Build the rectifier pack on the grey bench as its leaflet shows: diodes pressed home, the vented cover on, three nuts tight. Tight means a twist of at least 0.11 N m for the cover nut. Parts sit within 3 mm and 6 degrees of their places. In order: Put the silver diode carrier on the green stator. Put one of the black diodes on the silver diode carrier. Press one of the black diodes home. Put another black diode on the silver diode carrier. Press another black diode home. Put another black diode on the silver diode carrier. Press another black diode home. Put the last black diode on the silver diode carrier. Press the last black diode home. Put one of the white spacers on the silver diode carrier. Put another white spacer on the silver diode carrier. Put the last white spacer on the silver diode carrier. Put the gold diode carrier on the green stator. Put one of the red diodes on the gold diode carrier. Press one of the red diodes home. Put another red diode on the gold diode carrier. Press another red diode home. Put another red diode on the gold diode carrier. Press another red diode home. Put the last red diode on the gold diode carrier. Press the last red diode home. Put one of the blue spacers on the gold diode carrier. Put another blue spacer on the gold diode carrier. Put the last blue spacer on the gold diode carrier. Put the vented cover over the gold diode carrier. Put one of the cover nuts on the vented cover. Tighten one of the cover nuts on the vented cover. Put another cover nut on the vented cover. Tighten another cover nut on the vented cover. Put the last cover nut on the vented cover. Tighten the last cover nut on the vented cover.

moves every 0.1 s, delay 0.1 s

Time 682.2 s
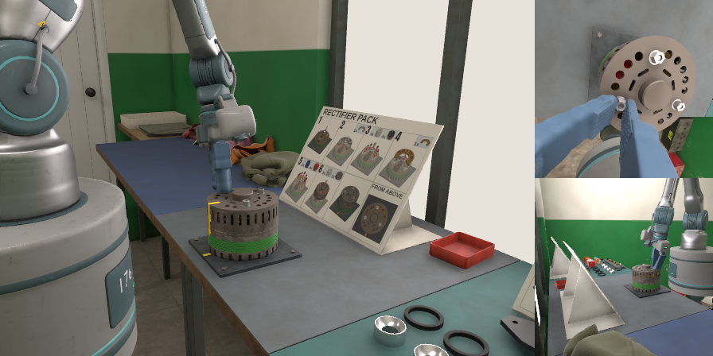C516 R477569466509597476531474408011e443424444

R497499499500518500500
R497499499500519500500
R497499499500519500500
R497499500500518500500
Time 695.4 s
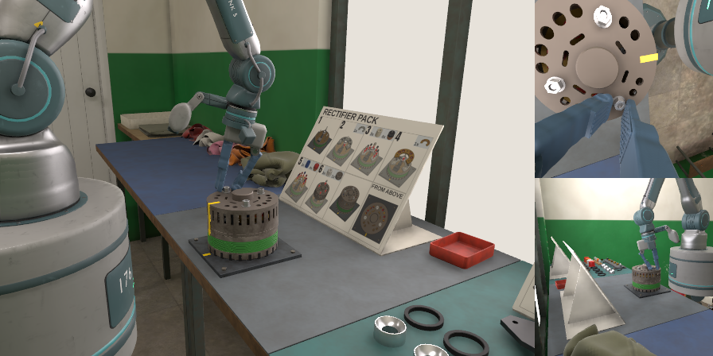C516 R476569471474597499404474493016e454426438

R498499497500483500500
R498499497500482500500
R499498497500481499500
R499498497500481499500
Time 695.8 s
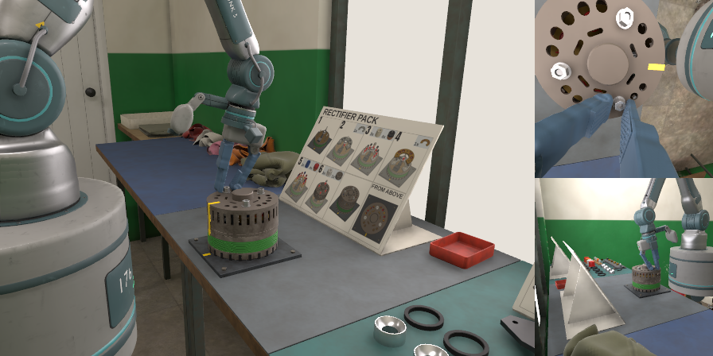C516 R476569470475597493408474470016e453427440

R499498497500482500500
R499499497500482500500
R499499496500482500500
R499499497500482500500
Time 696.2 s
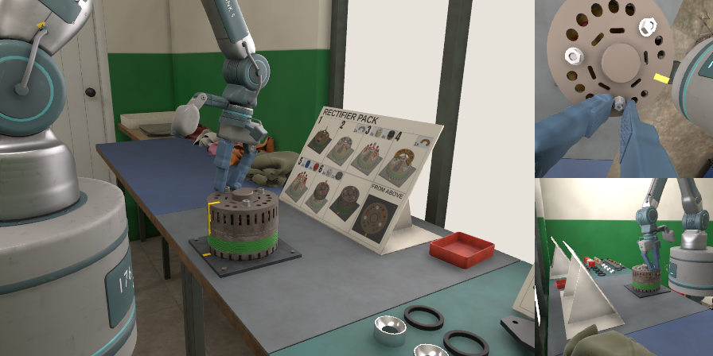C516 R475569469479597486420475446016e452427441

R500499497500481500500
R500498497500481499500
R500498497500482499500
R500499497500482500500
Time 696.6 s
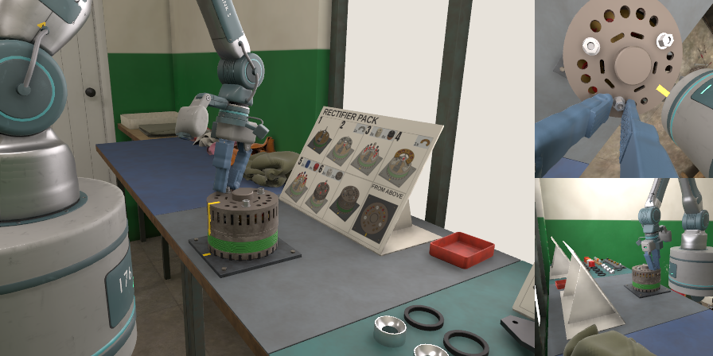C516 R475569468484597481438475426016e451427443

R500499497500481500500
R500499497500481499500
R499499497500482499500
R500499497500482500500
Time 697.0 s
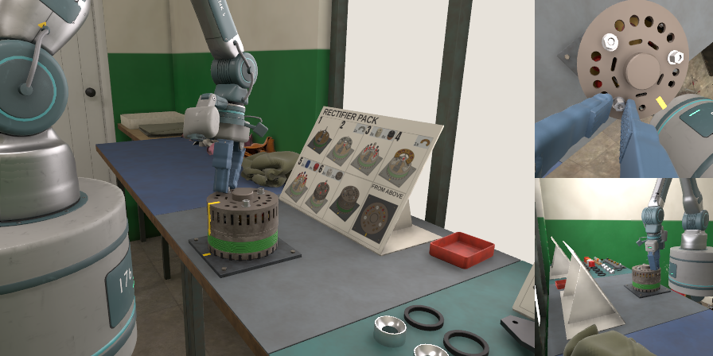C516 R476569467490597477461475411016e449426444

R501499497499482500500
R501499497499482500500
R500499497500482499500
R500499497500481499500
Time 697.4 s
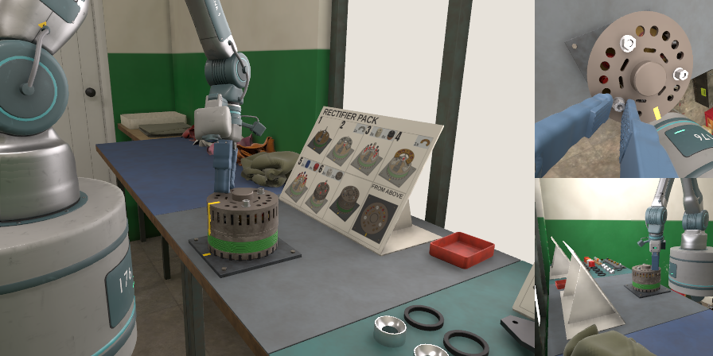C516 R476569467496597475486474404016e447426444

R500499498500481500500
R501499498500482500500
R501499498500482500500
R501499498501482499500
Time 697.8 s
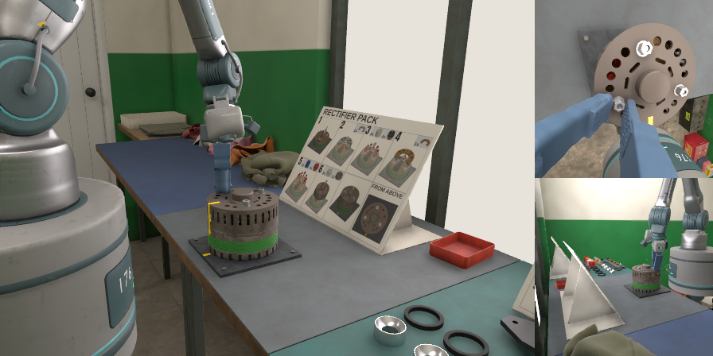C516 R477569466503597474513474404016e445425444

R502498498501482499500
R501498498500481500500
R501499499500482500500
R501499500500485499500
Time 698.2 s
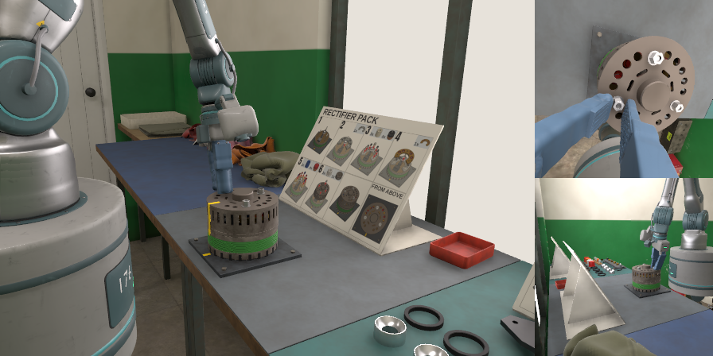C516 R478569465510597477539475411016e443424444

R501499499500489499500
R500499498500494500500
hold
hold
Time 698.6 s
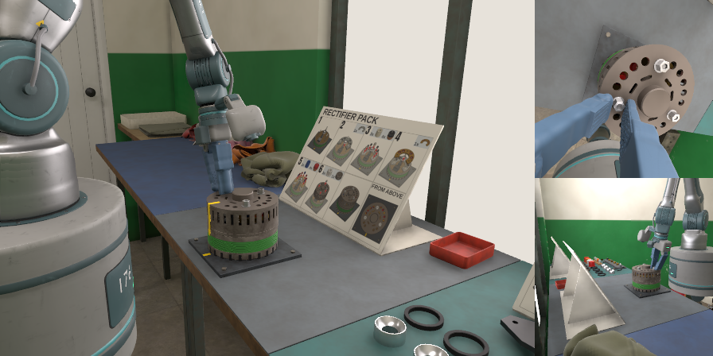C516 R478569465514597478551474418016e442423443

hold
R498498500
R498498501500500499493
hold
R498499500500500500500
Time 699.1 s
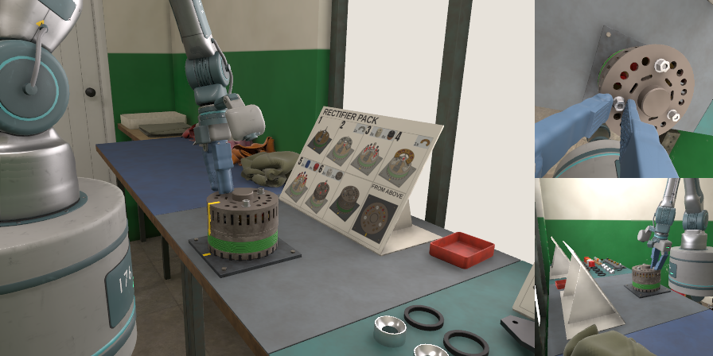C516 R478569466514597478550474418016e442423443

hold
R499499499500500500496
hold
R499499499500501500500
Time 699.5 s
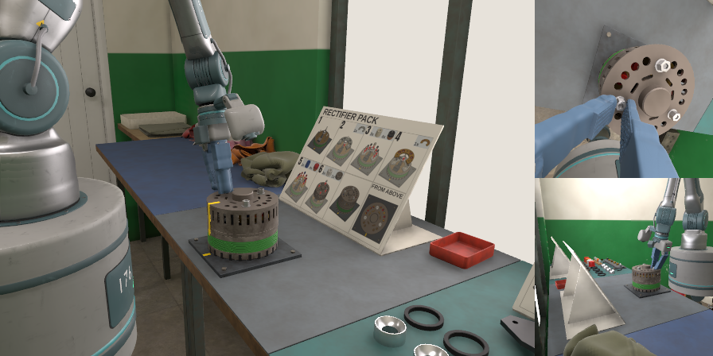C516 R478569466514596478550474418012e442423444

R499499499501504500500
R499499500501509500500
R498499500500514500500
R498499500500517500500
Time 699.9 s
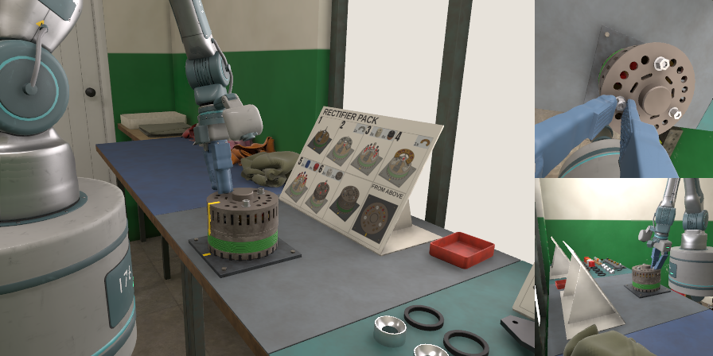C516 R478569466513597477545474415011e442423444

R498499500500518500500
R498499500501519500500
R498499500501519500500
R498499500500519499500
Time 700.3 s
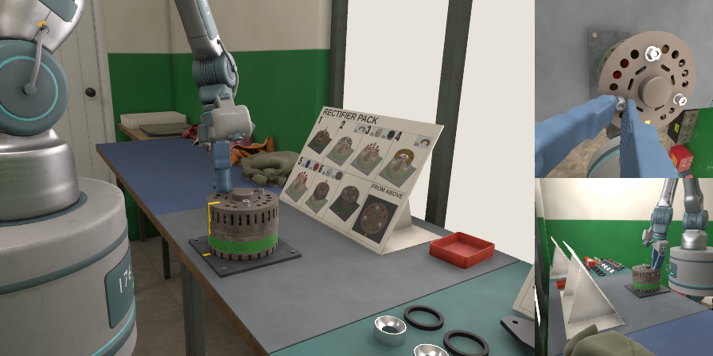C516 R477569466506597475521474406011e444424444

R498499500500519499500
R498499500501518500500
R498499500501518500500
R499499500500519500500
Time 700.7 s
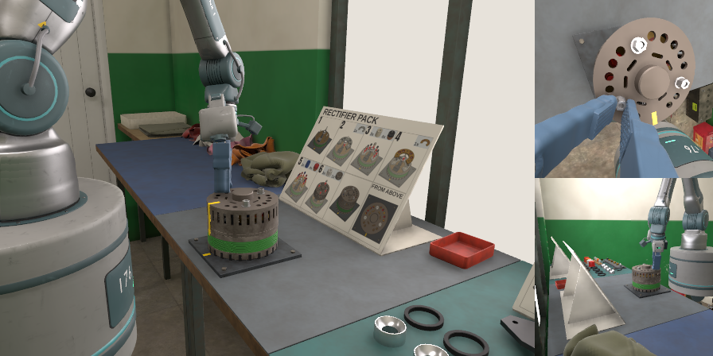C516 R476569467499597474495474403011e446425445

R499499500500519500500
R499499500500519500500
R499499500500519500500
R499500500500519499500
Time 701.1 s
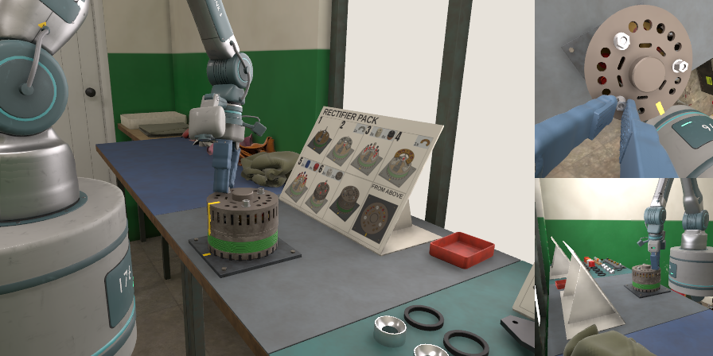C516 R476569467492597476469474409011e448426444

R499500500500519499500
R499500500500518500500
R499500500500518500500
R499500500500519500500
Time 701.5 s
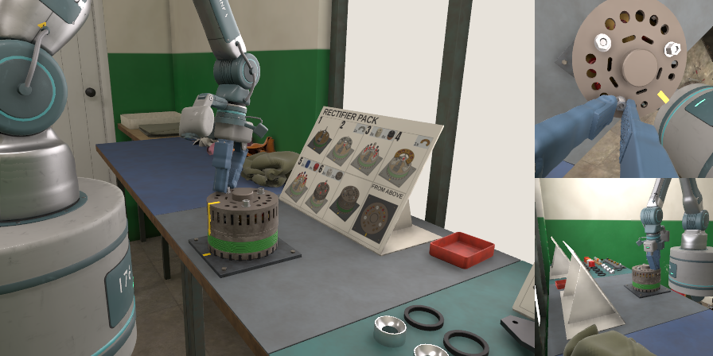C516 R476569468486597479445474421011e450427444

R499500500500519500500
R499500500500519500500
R499500501500519500500
R499500501501519500500
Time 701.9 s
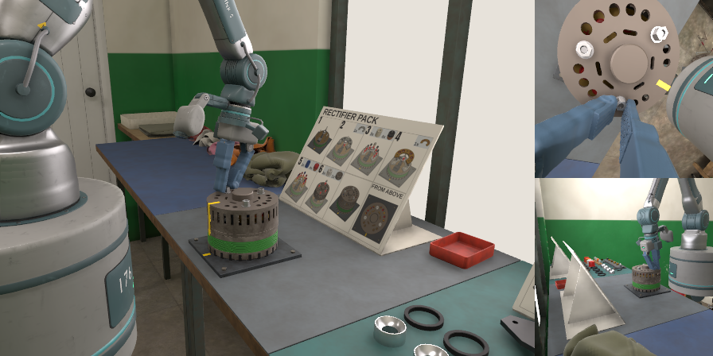C516 R476569469480597483425474439011e452427442

R500500501501518500500
R500500500500518500500
R500500500500519500500
R500500500500519499500
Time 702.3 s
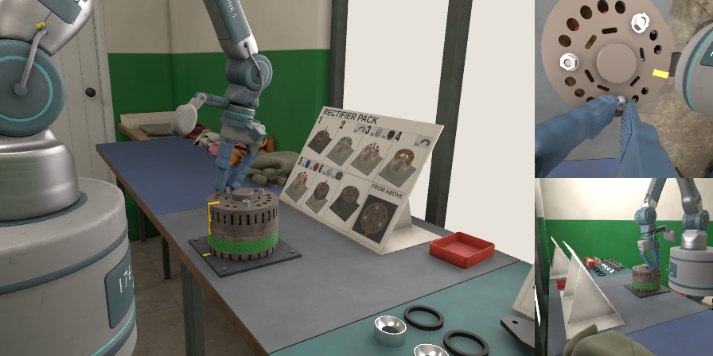C516 R476569470476597490411474461011e453427441

R500500500500519499500
R500500500500518500500
R499500500500515500500
R499500500500511500500
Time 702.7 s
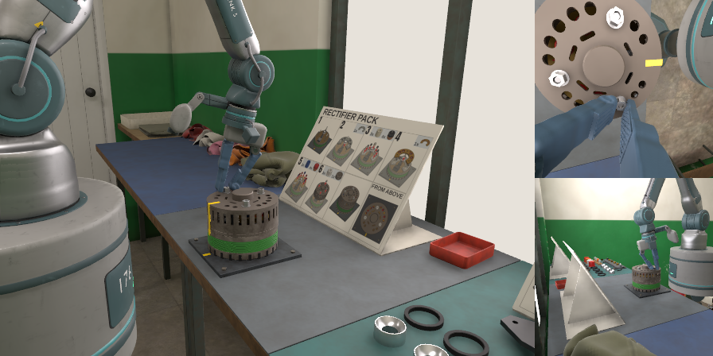C516 R476569470475597497404475487011e454426439

R499500500500506500500
hold
hold
R499499499
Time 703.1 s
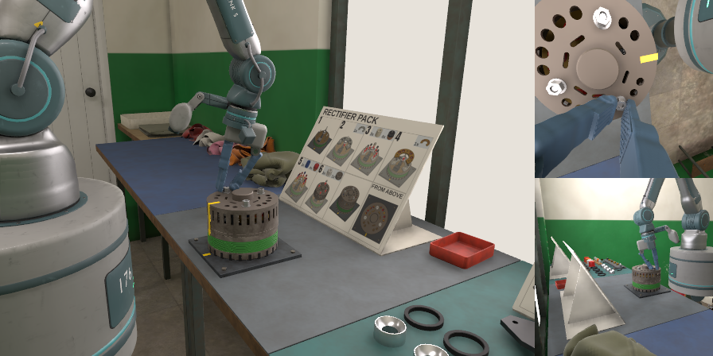C516 R476569471475597499403475497011e454426438

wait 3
R499499499500500500505
R499500499
hold
R498500499
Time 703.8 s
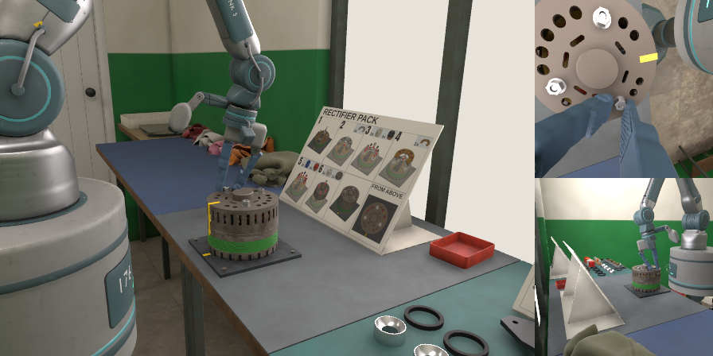C516 R476569471475597499403475497016e454426438

hold
hold
R499499498501496500500
R498499498501491500500
R498499497500486500500
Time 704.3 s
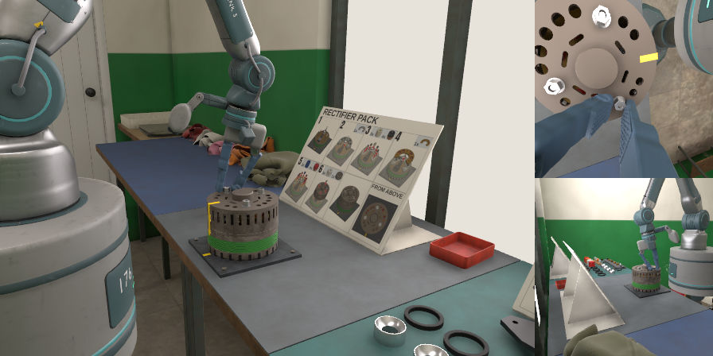C516 R476569471475597499403475495016e454426438

R498498497500483500500
R498498497500482500500
R498499497500482500500
R499499497500482500500
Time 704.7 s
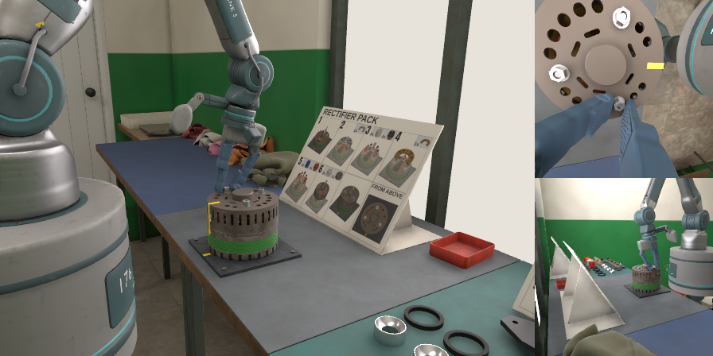C516 R475569470475597493407474473016e453426440

R499499497500481500500
R499498496500481499500
R499499496500482499500
R499499497500482500500
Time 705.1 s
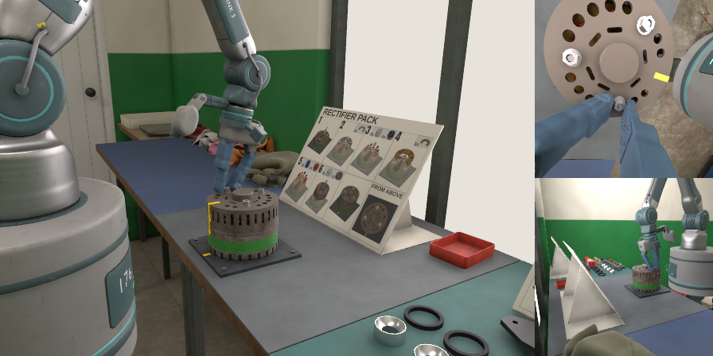C516 R475569469478597487418475448016e452427441

R499499497499481500500
R500498497499481500500
R500498497500482500500
R500499497500482500500
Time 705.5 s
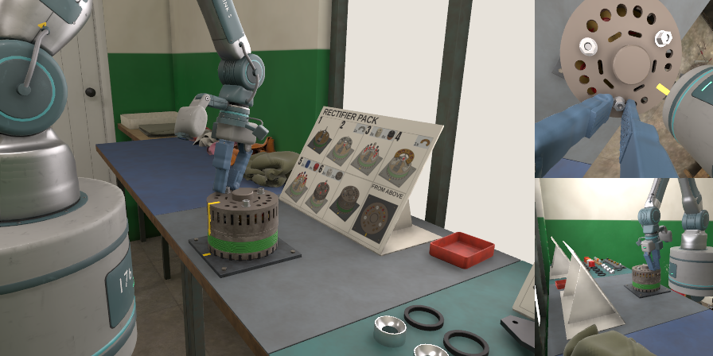C516 R475569468483597481436474428016e451427443

R500499497500482499500
R500499497500482499500
R500498496500482500500
R500499497500481500500
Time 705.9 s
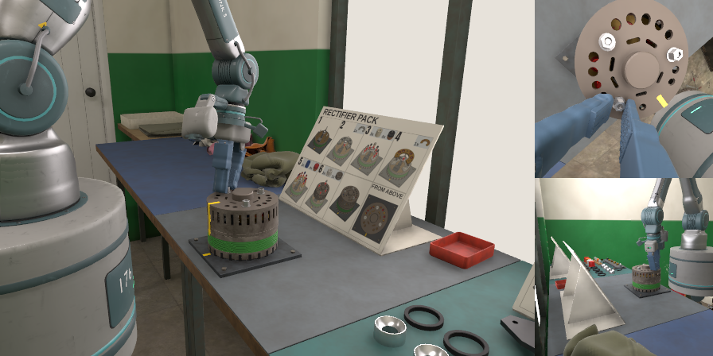C516 R476569467489597477457474413016e449426444

R500499498500481500500
R500499498500482499500
R501499497500482499500
R501499496500482500500
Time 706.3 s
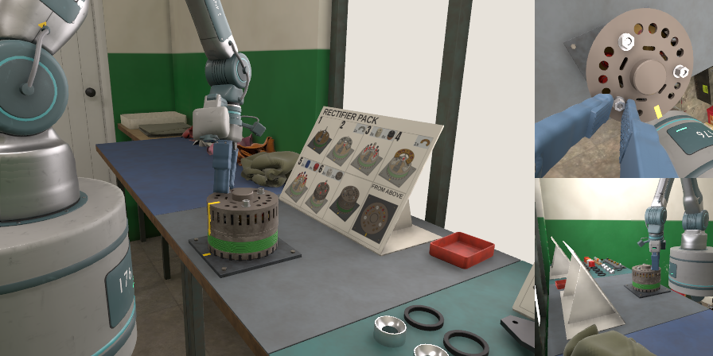C516 R476569467495597475483474405016e447426444

R501499497500482500500
R501499498500481500500
R501499498500481500500
R501499498500482499500
